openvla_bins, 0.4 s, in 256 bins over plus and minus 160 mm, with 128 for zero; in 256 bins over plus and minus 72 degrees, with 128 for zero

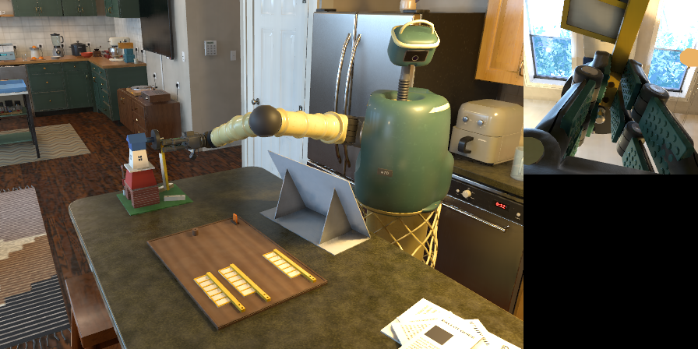R -414 -123 1882, -88 17 -45, 48 13 -87, 13. Base. Camera 797, 0 -93 -36

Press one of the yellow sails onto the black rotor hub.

123 129 126 128 128 128 0 128 128 128
